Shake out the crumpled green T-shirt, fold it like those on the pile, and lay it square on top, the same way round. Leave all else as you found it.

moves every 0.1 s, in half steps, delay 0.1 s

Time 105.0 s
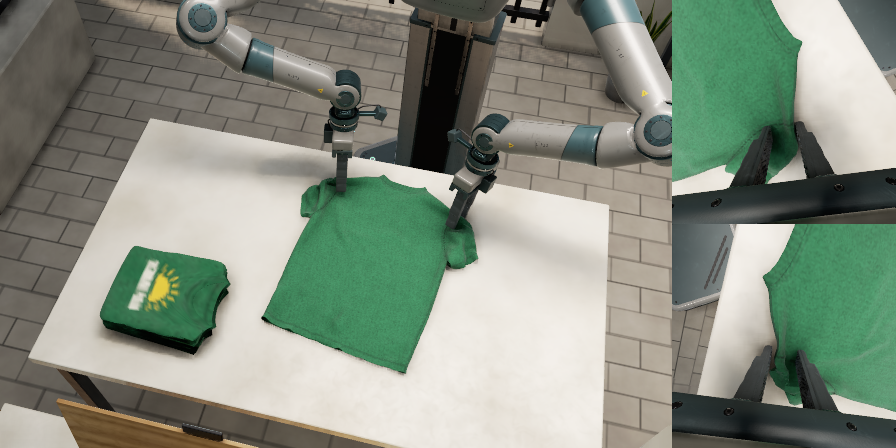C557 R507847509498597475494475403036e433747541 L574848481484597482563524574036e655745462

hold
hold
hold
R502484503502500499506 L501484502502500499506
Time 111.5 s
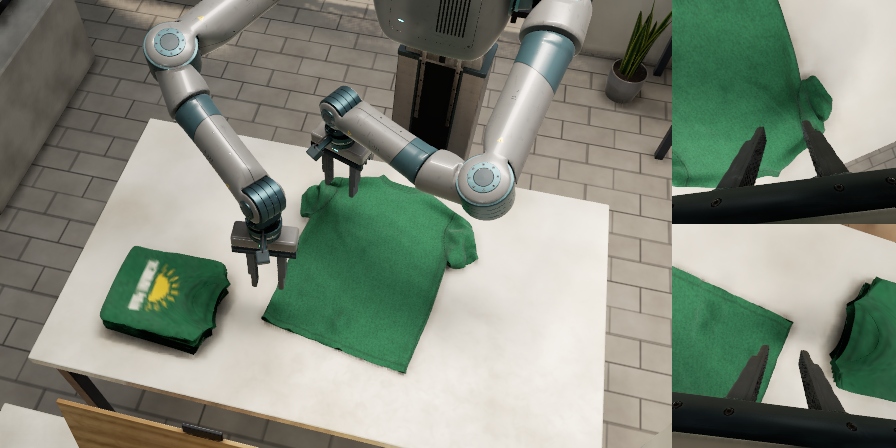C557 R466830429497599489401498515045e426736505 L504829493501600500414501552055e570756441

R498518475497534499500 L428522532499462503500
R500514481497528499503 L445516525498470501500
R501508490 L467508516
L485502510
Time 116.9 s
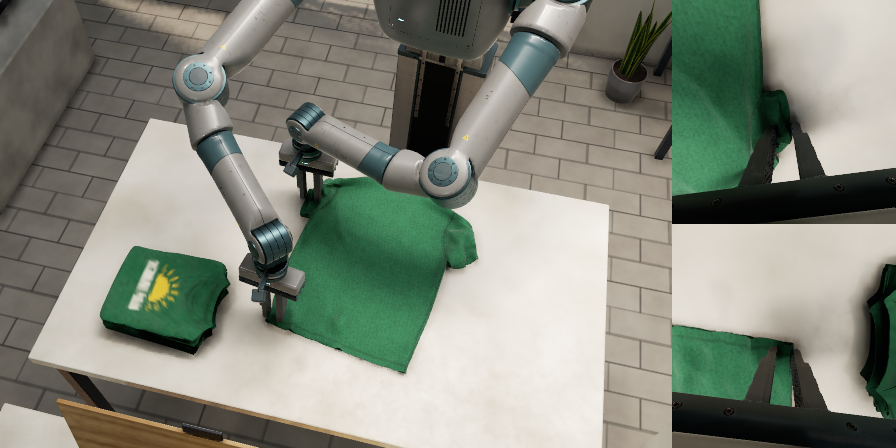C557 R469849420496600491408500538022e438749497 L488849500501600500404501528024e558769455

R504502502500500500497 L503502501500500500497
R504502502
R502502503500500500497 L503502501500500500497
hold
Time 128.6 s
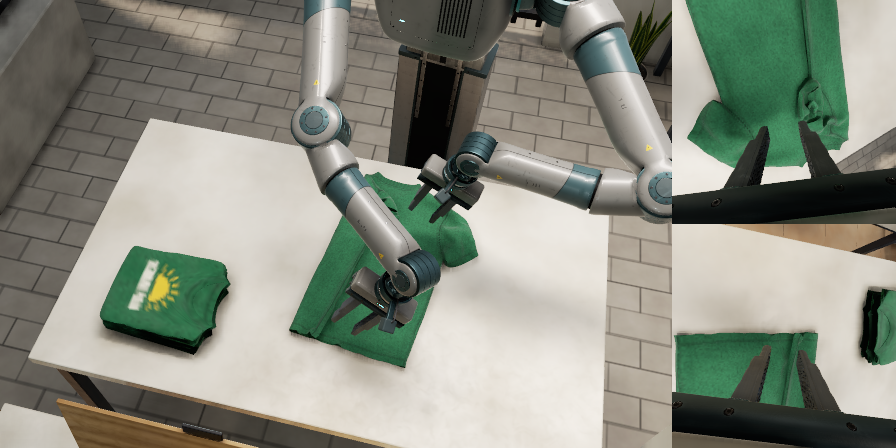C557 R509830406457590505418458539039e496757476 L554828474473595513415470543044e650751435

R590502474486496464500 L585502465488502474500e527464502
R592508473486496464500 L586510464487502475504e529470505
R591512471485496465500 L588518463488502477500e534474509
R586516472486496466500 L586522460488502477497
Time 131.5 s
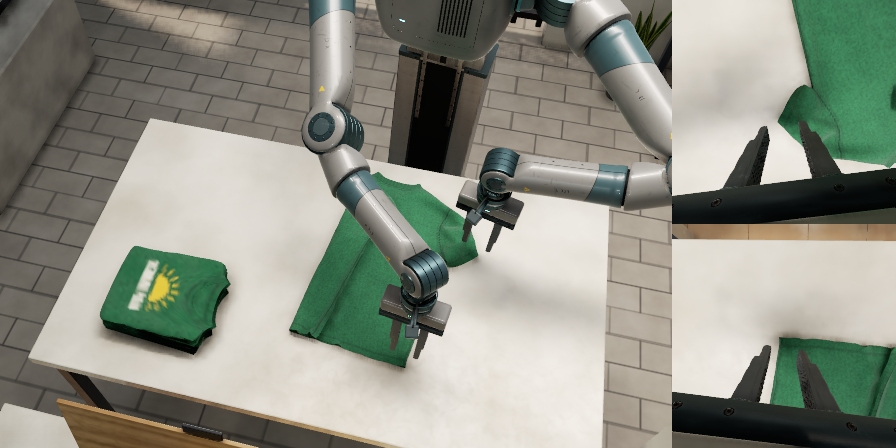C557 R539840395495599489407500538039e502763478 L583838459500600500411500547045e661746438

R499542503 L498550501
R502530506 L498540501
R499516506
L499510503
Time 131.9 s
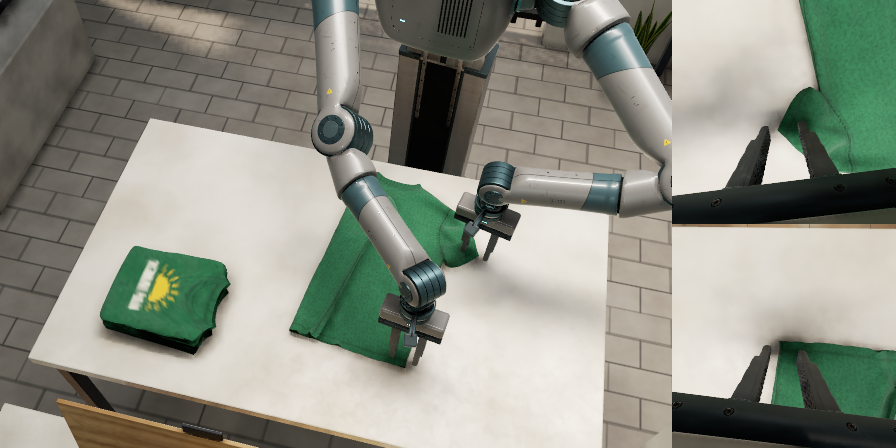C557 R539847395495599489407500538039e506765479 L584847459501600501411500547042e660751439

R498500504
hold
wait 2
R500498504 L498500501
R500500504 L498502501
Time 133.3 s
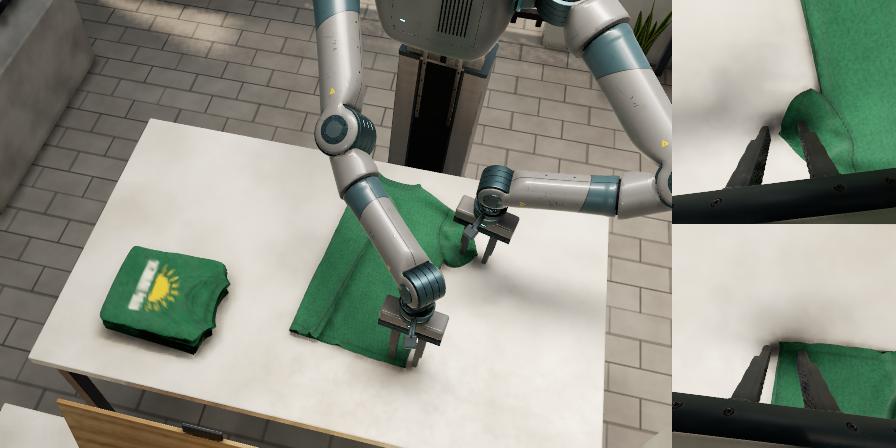C557 R539849395495599489407500538039e507765479 L583850459500600501411500547042e660752440

R496502505500500500497 L498500504499500498497
R492502505 L494500506
R490502506500500500497 L492500505499500498497
R486502509 L492500505
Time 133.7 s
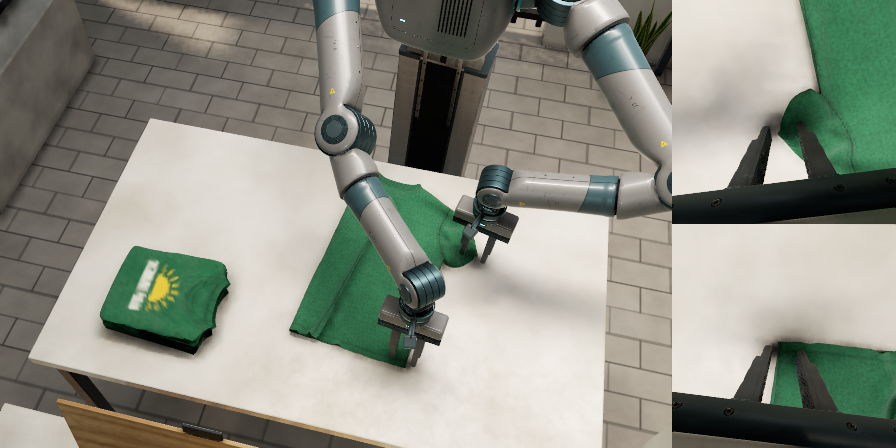C557 R538849395495599489407499538033e507765479 L583850459500600500411500546036e660753440

R486500509499500498497 L492502505500500500497
R486500509 L491502508
R488502507499500498497 L491500508500500500497
R488502507 L491500508
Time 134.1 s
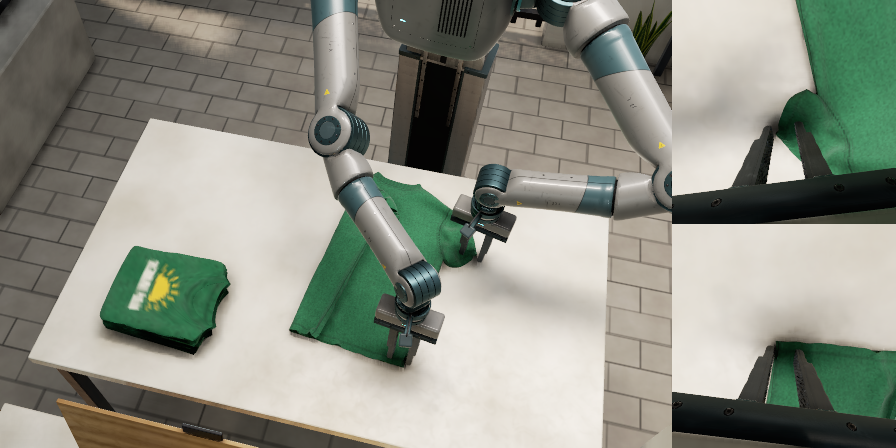C557 R537849396495599489407500538027e504766480 L582850460500600500411500546030e659753439

R488502507500500500497 L492500505499500498497
R486502509 L492502505
R488502507500500500497 L492502505500500500497
hold
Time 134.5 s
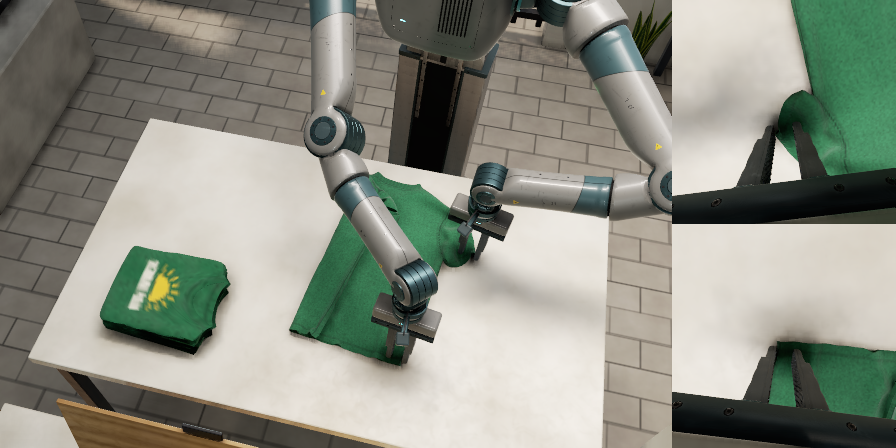C557 R535849396495599489407500537020e502767480 L581850460500600500411500546024e657754439

R494500506500500500497 L496500505500500500497
R496502505 L498502504
R498502504500502500497 L499502503499500498497
hold
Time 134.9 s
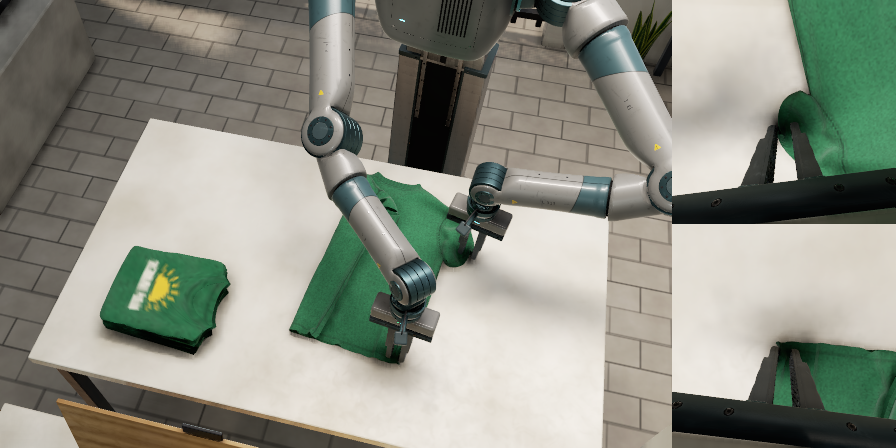C557 R535849397495599489407500537015e501767480 L580850461500600500411500546018e657754439

R498502504500500500497 L501502502499500498497
R498500504500500500500
R498500504500500500497 L501502502500500500497
R499502503
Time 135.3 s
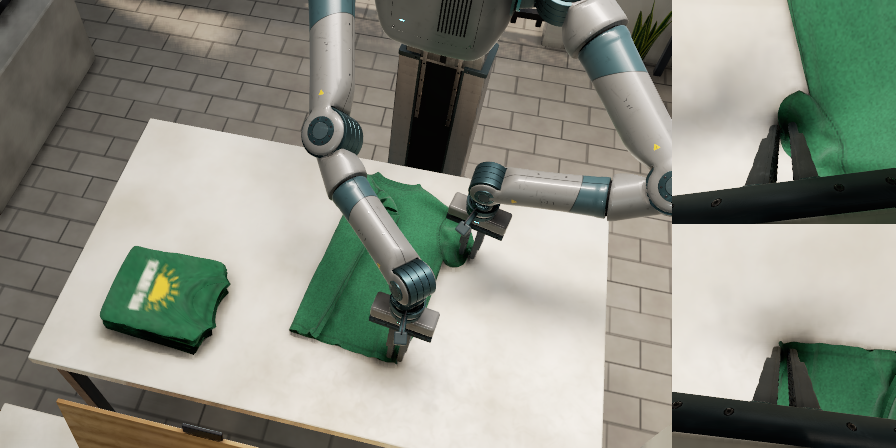C557 R534849397495599489407500538008e501767480 L580850461500600500411500546012e656754439

R499502503500500500497 L501502502500500500497
hold
R499500503 L501502502499500498497
hold
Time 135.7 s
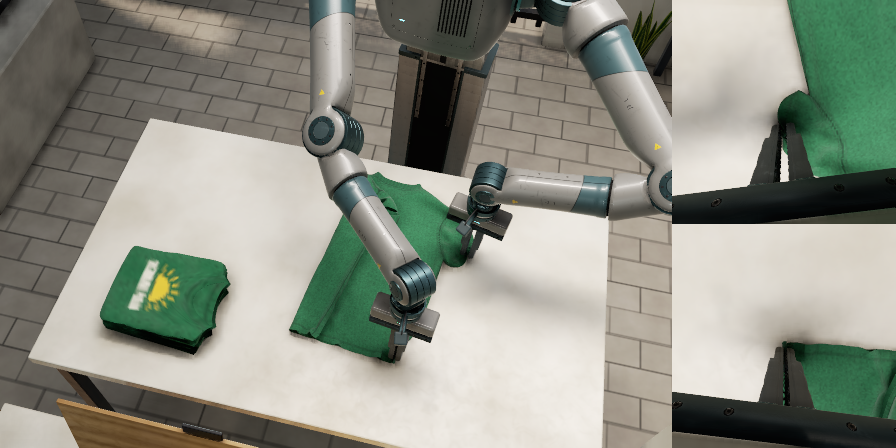C557 R534849397495599489407499538003e501767480 L580850461500600500411500547003e657754439

L499502503499500498497
R499502503
hold
R499500503 L501502502500500500506
hold
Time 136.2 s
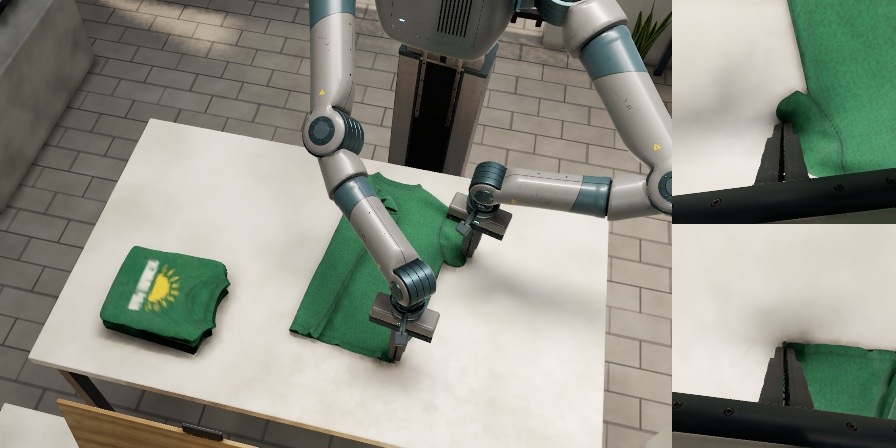C557 R534849397495599489407499538003e501767480 L580850461500600500411500547003e657754439

L501502502500500500506
hold
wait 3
R498496504498500497500 L496492505501500497500
R495492503497500495500 L493480507500500496500
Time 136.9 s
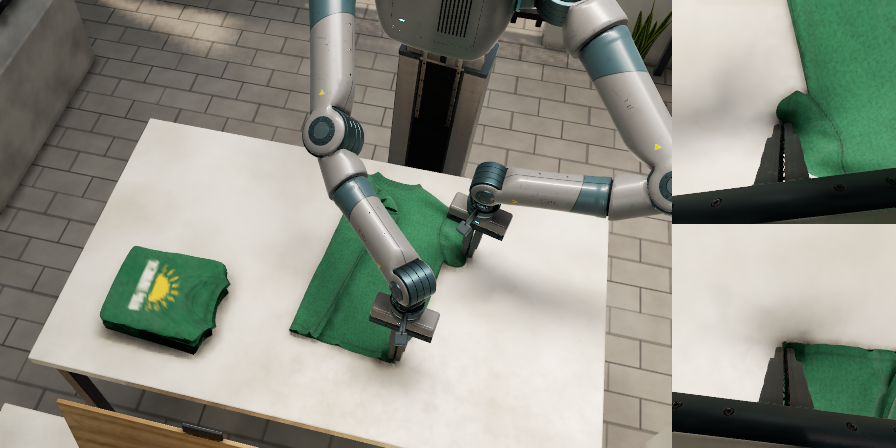C557 R534849397495599489407499538003e501767480 L580850461500600500412500547003e657754439

R492484505496500493500 L483462511497498495500
R488476507496500490500 L475448513497498495500
R488472507495498489500 L467440516497498495500
R486472509495498489500 L464442518498498494500
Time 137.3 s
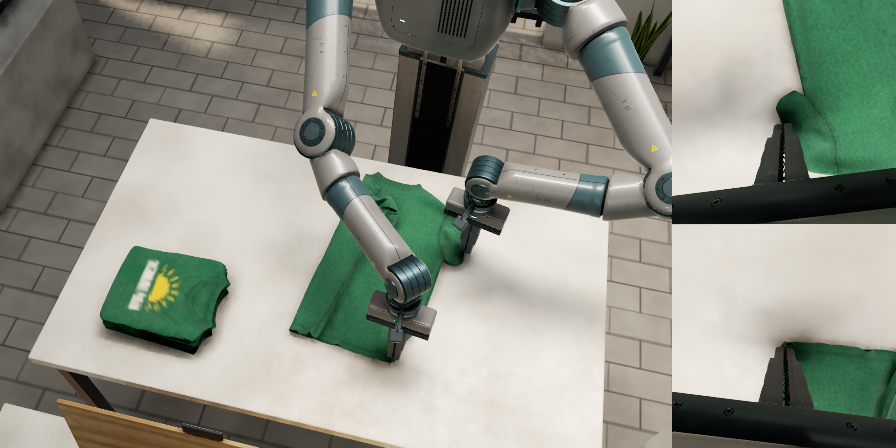C557 R534848397498599487407503538003e496769481 L578845462502600499411502546003e654754437

R486474509494498487500 L461448520497498492500
R485476510495498484500 L458456519496496490500
R481480512494498483500 L455460522496496490500e416492472
R480480510493498481500 L451464524496496490500
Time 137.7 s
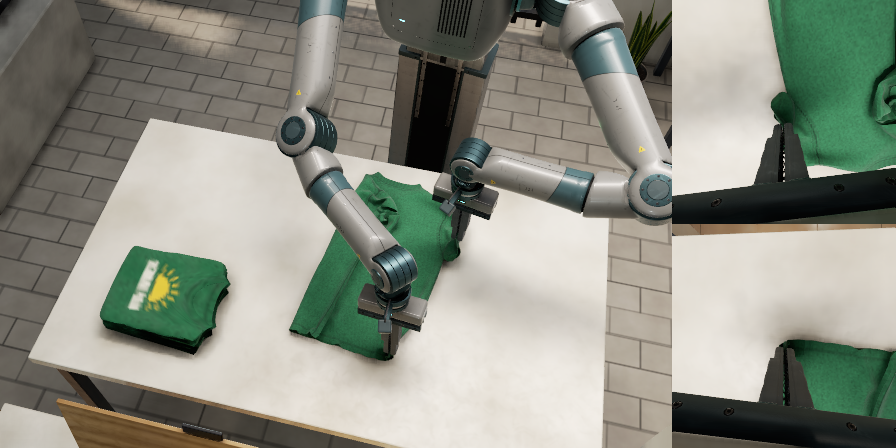C557 R531843398505599484407511536003e487771484 L572836464506600498411506545003e644752433

R480482510493498481500 L449464525495496492500
R479482508493498481500 L451468527496496490500
R479484511494498483500 L449472528496496490500
R478486509494498483500 L449478528496496490500
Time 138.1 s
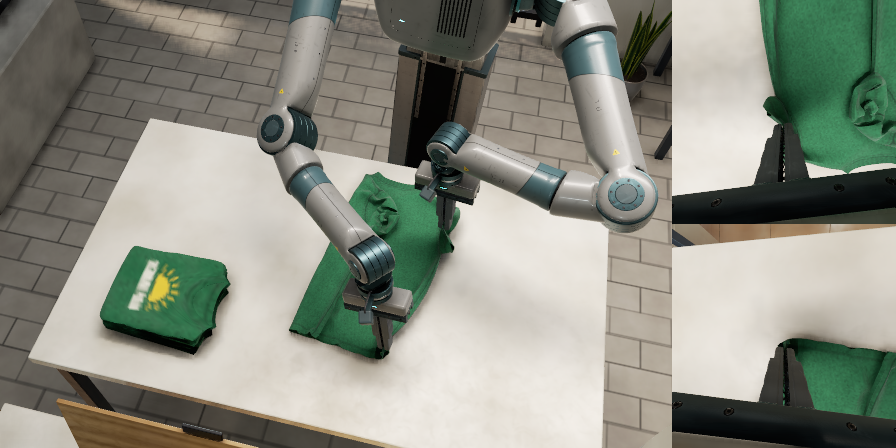C557 R528841399516597480409522535003e477775488 L564830468511599495410512542003e629751430

R478490509493498481500 L444482528495496489500
R476494511492496479500 L440488528495496489500
R474498512491496478500 L440498528494496487500
R476500511491496478500 L443510526494494487500e398510510
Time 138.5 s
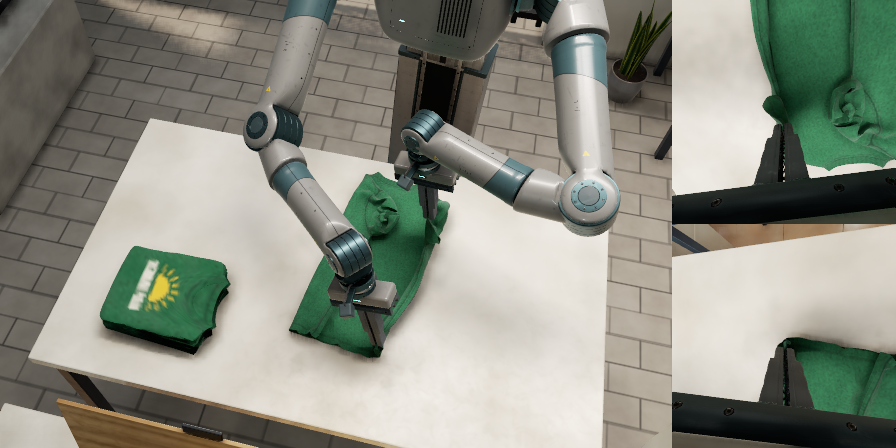C557 R525839401526594477411533532003e469778493 L555827473517598493410518540003e612753429

R477504512492498477500 L446520527494494487500e399500512
R477508512492498477500 L448524526494494487500e397488513
R479508511491498478500 L449528525494494487500e402492517
R479510511491496478500 L450530522494494487500e413510524
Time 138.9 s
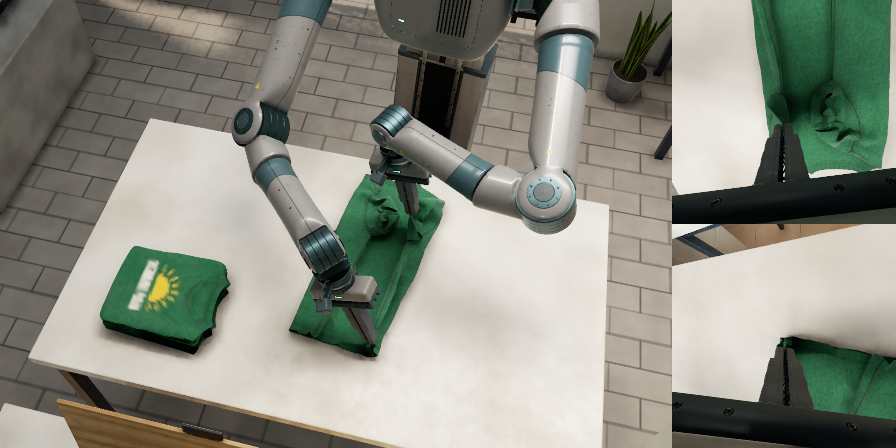C557 R520840402538588473416546529003e463783500 L546830477525596491411526536003e594753431

R480512513492496479500 L450532522495494489500e422524530
R480514510493498481500 L453536523495494489500e427528534
R485516510493498481500 L457540522495494489500e430526535
R484516508492498484500 L461540520495494489500e430512532
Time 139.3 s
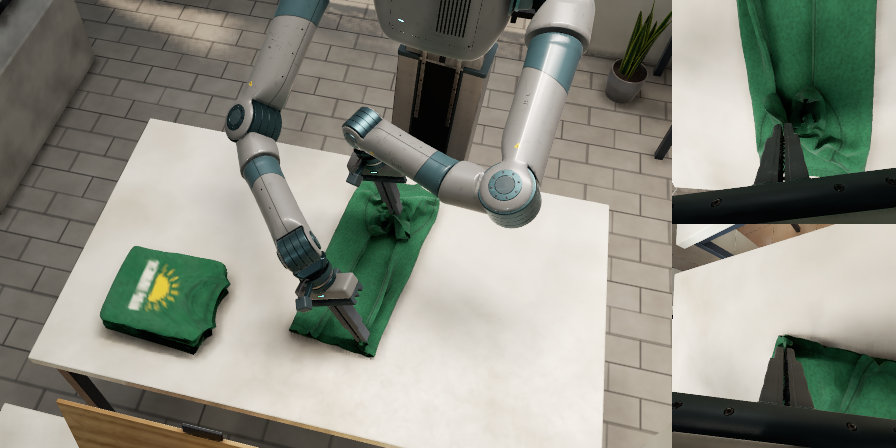C557 R517842404549581469421557525003e458787506 L537836480532594489412534532003e580756436

R485514507493498485500 L467534516496494490500e439502527
R489510505495498489500 L476528511496496493500e449492520
L485516507
R499502503
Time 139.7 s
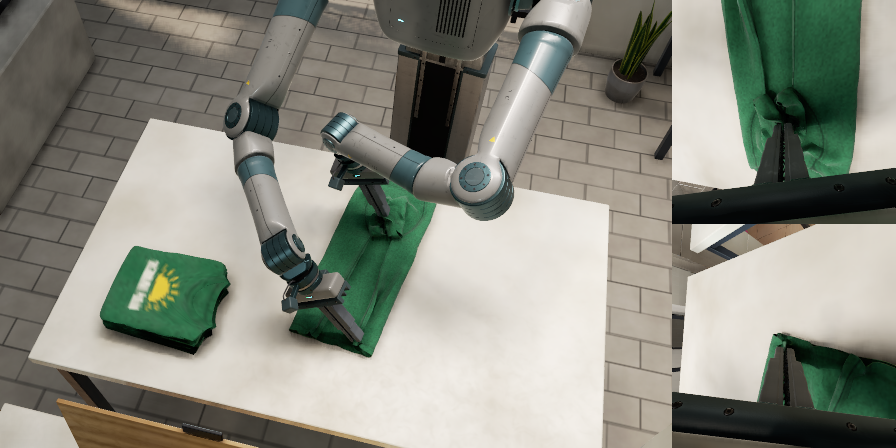C557 R514845405557576467427564521003e457790510 L531842483539591488413541528003e569757441

hold
L503500501500498500500
hold
hold
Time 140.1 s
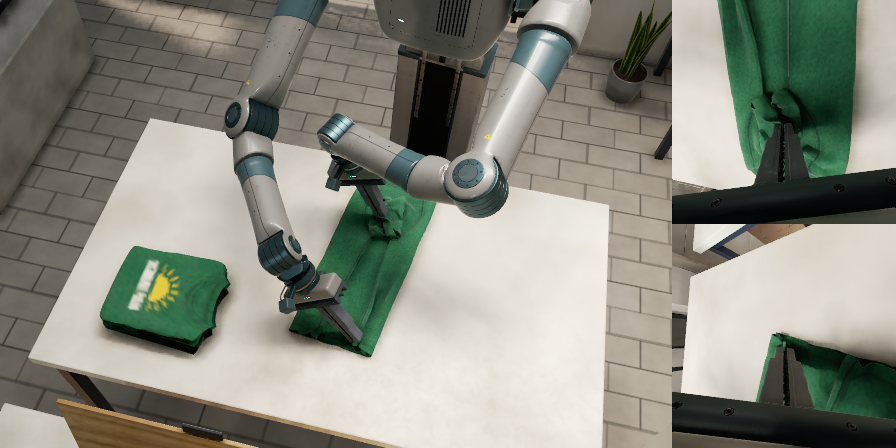C557 R514845405558575467427565521003e457791511 L530843484539591487413541528003e567756442

L501498502
hold
R506498501 L503498501
hold
hold
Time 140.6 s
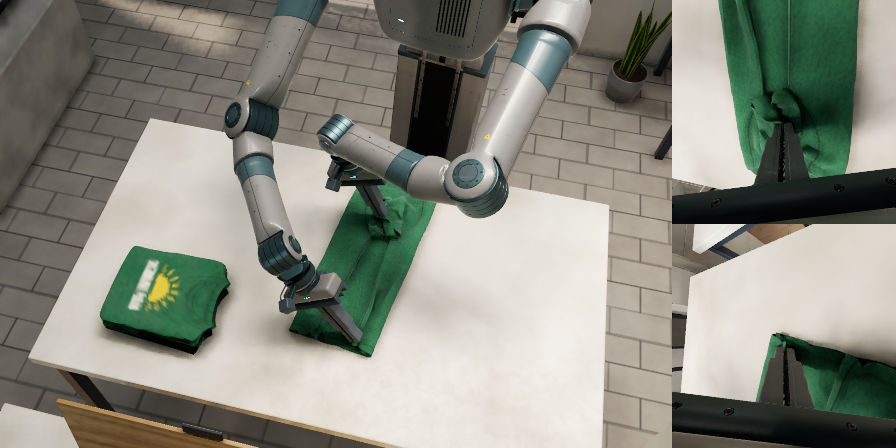C557 R514845405557575467427565521003e457791511 L530843484540591488413541527003e567757442

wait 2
R501496502499500498500 L499498503499500498500
L495500503498500497500
R500496500498500497500 L490502506498500494500
R500498500498500497500 L485504510497500492500
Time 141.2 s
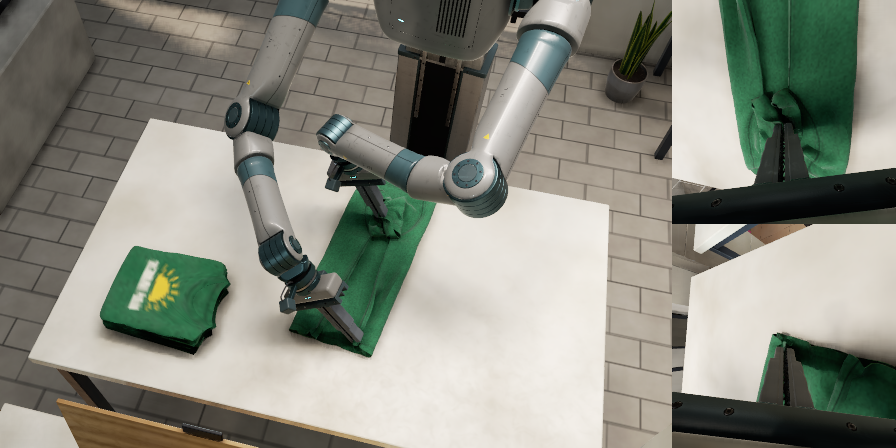C557 R514845405558574466428566521003e457791511 L530843484540591487413542527003e567757442

R498498501498500497500 L483504511497500492500
R499500503498500497500 L483502511497500492500
R499498503498500497500 L485502507498500494500
R501500502 L490502506
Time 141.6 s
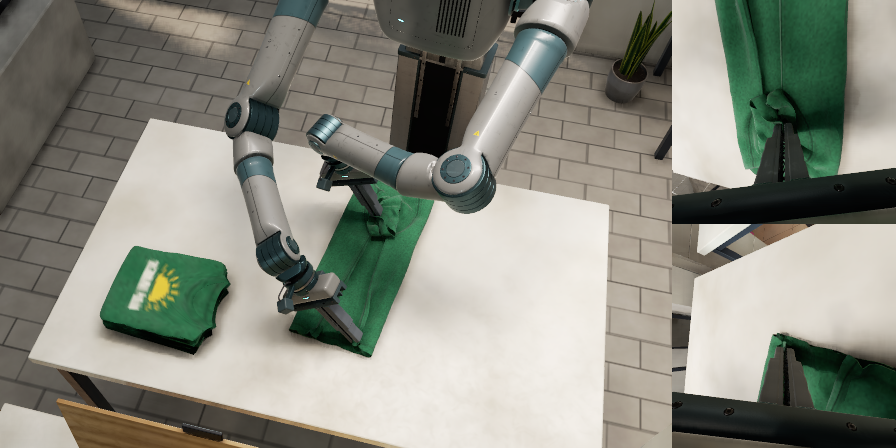C557 R514845405559573466429567520003e457791511 L527844485544589486415546526003e562758446

L493500504498500497500
hold
hold
hold
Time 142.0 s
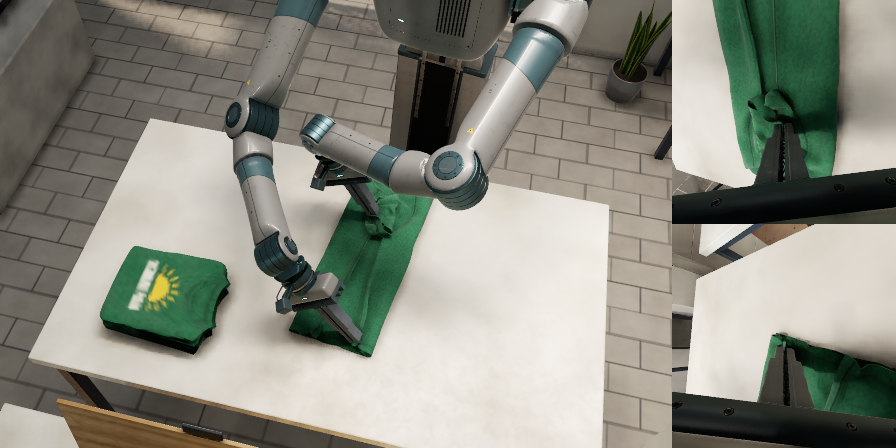C557 R514846405560572465430568520003e457792512 L526844486547587486417549526003e559758448

hold
R500494504500500500511 L501498502500500500514
R499492506500500500521 L501498502500500500523
R496490505 L499494503
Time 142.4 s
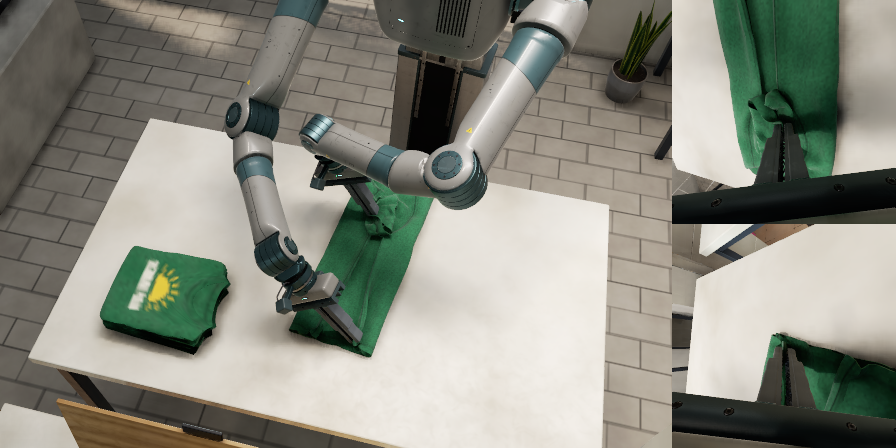C557 R514846405560572465430568520014e457792512 L526844486547587485417549526006e559758448

R492490505 L496492505
R483484506 L488484507
R473478510 L480478510
R465466515 L476464511
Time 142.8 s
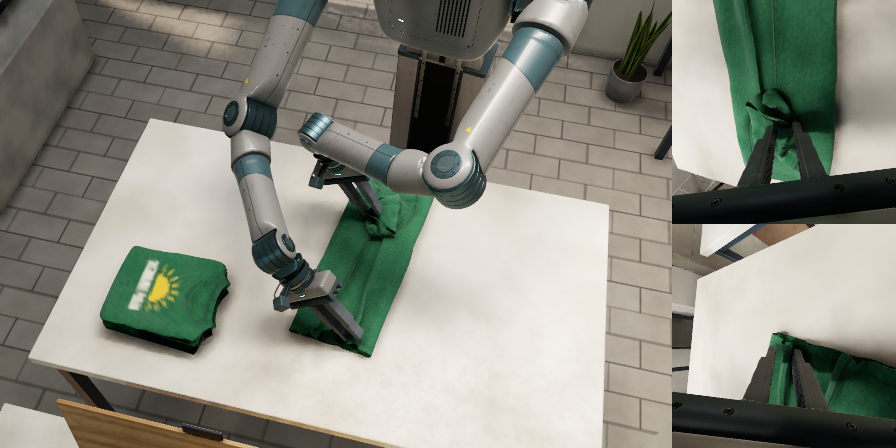C557 R512844406560572465430568520024e455791513 L525843486547587485417549526026e558758448

R462460519e461482510 L474454512500500500505e473460503
R472466515 L482462509e478460499
R486478509
L500492504500500500497
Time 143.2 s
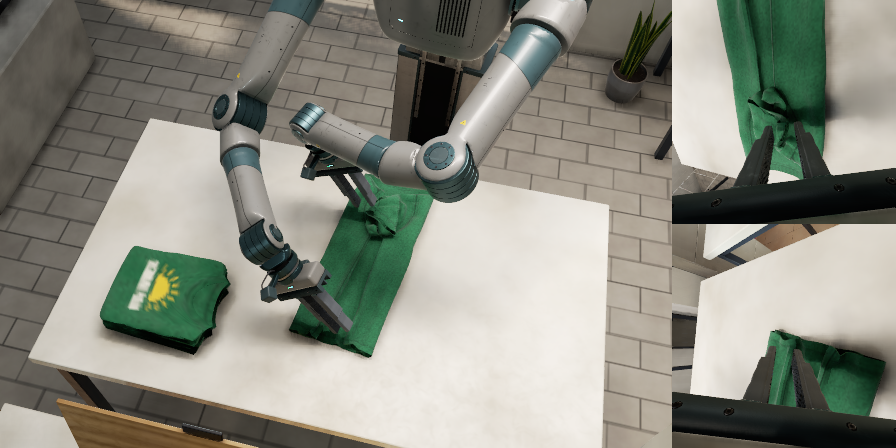C557 R506839408560572465430568520024e449789515 L520837488547587485417549526031e554753449

L503496501
hold
hold
hold
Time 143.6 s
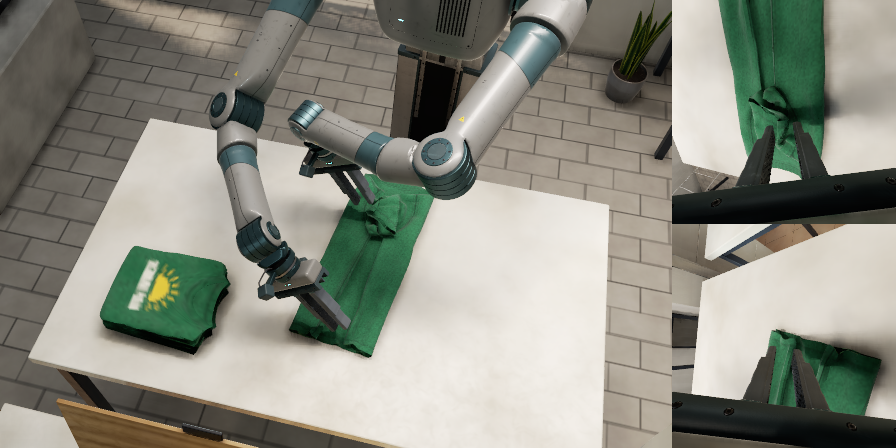C557 R506838408560572465430568520024e449789516 L520836488547587485417549526028e553752449

hold
R485488507502496506505 L506484494503506505500
R468476513503492512506 L510468486504512510506
R445460525507486522500 L517448475505520516500
R433452533508482528503 L522440467508526521500
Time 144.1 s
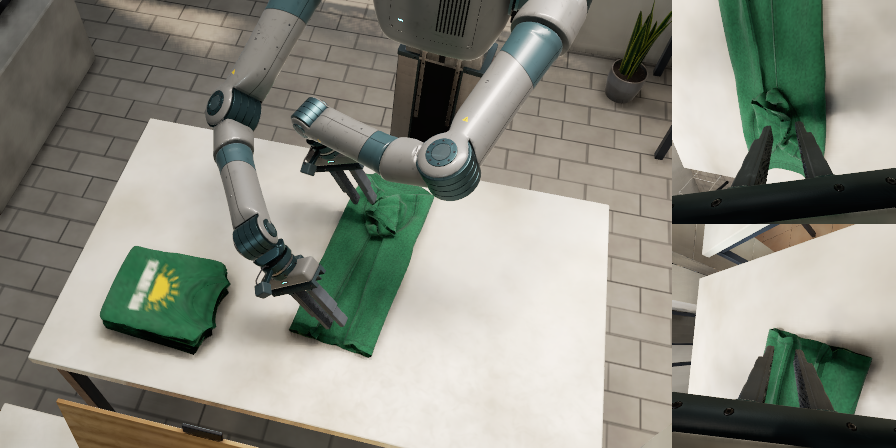C557 R502836410558575468427565519030e447787515 L521833487543589485416546530034e555750448

R438456532508476531500 L527450457510532520503
R448472526506472529500 L532468449510534520504
R464484518504468526500 L539484442510538515500
R471492511499466522503 L544490434510540512500
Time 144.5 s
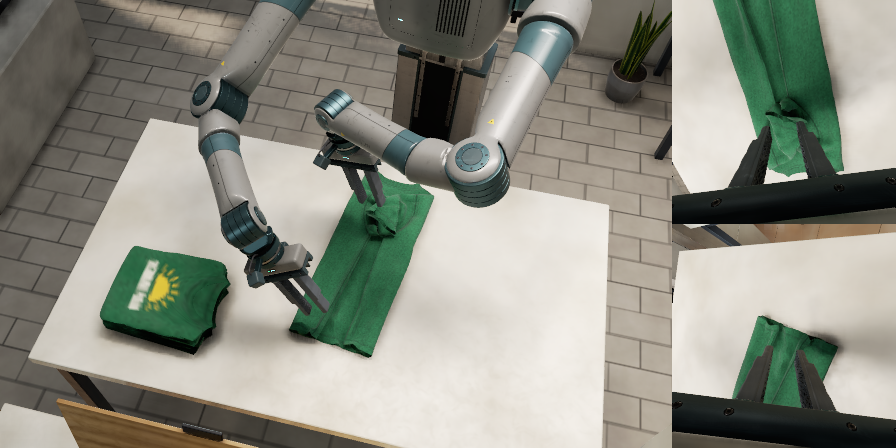C557 R492830415549585478415552510033e441779513 L525826479530594483419534547038e565742439

R477494508498464520500 L547494428509540511500
R479496504497464518500 L548496422508540509500
R481498503497464518500 L546498419508540509500e607466463
R481498500497464518504 L544500416508542509503
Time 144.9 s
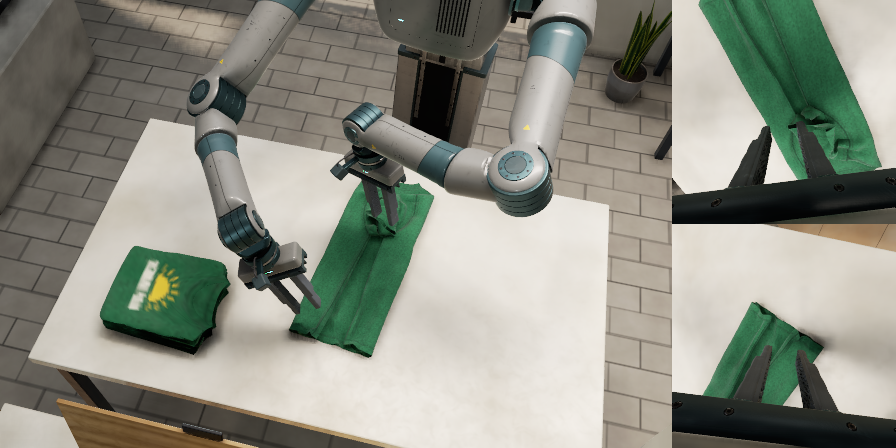C557 R488829415542590487409542492036e440773508 L532825467520597483430526567038e582738431

R481498500497464521500 L541500415507542512500
R481496500497464521500 L536498415507542512500
R486496500497464518500 L530498417507540512500
R488496500497464518504 L521496418509540511503
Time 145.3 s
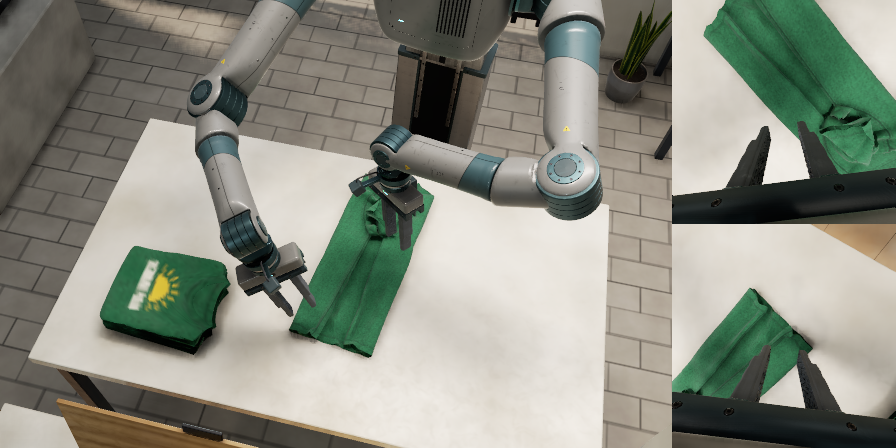C557 R484829415534594493409531472040e442769504 L538825452510598484447518583041e600733426

R491500501497464518500 L507498422509540511500
R491500501496464519500 L495498425506542510500
R493502500494464516500 L483498428506542510500e531484500
R494502502492462514500 L474498429507542507500
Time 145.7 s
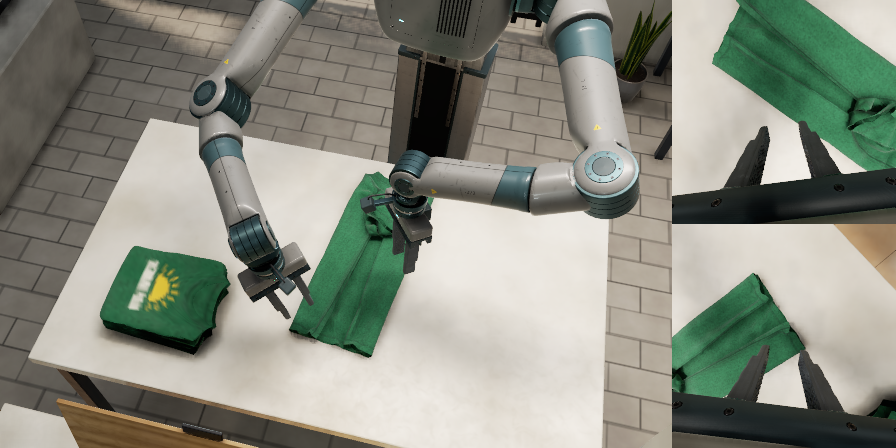C557 R483829415525597498415521453044e444765500 L539825439501599488468511594044e614730424

R496502500490460511500 L469504425506542506500
R498506501492460510500 L465512423506544506500
R499510498491460508500 L461518420506544506500
R501512497491460508500 L459522420506544506500
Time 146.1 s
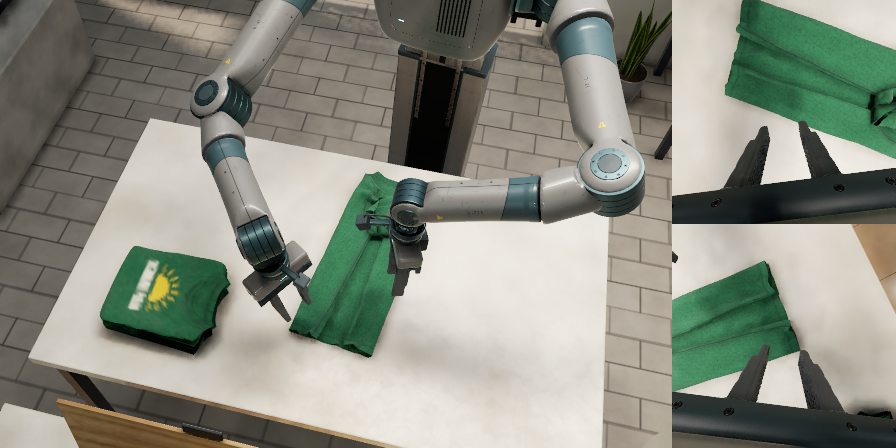C557 R482830415519598498426513434044e445763498 L533827426495600494491506599044e616728424

R501512497489460509500 L456524419506542506500
R503512498489460509500 L453526418505542504500
R505512497489460509500 L450528418505542504500e440532507
R505514497491460508500 L450530418503542505500e430538509
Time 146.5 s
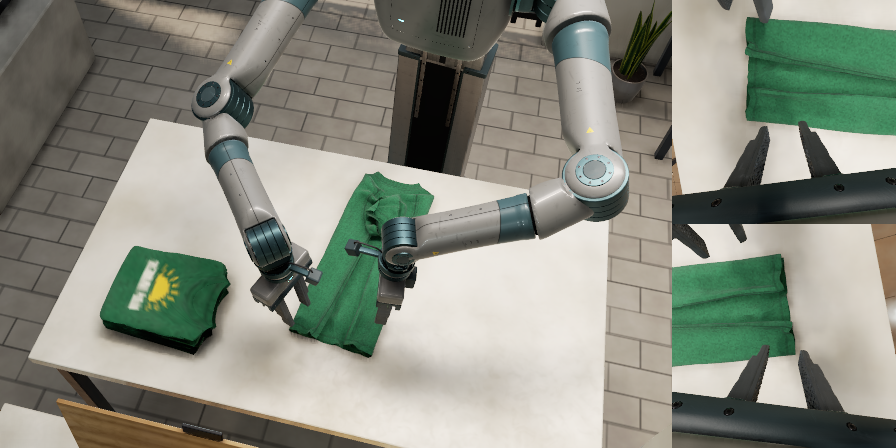C557 R482833414515599497444506418044e446763497 L526831412492600500516501599044e611732425

R505514497493466507500 L452528428503536505500e429538512
R505510497493474504500 L460524445503528505500
R504506500495484503500 L474514467500518504500
Re505494492
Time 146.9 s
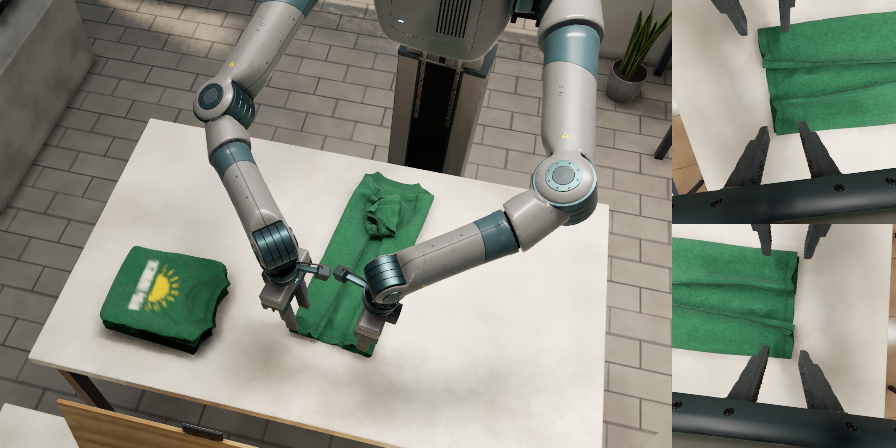C557 R483835413512599495460500408044e447764497 L518836401490599505535499594044e600737426

L496500498
hold
R501498502
hold
